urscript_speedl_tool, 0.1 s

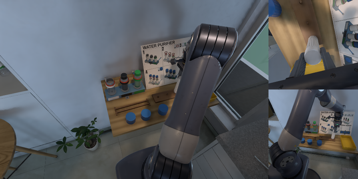R 293 578 571, 0 100 0, -29 0 96, 37. Base. Head -17 50. Camera 719, 0 76 65, 100 0 0

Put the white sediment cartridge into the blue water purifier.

speedl(in_tool([-0.006, 0.001, -0.158, 0.00, 0.00, 0.00]), a=5)
rq_move(184)
set_base([0.000, 0.000, 0.00])
set_head([0.00, 0.00])
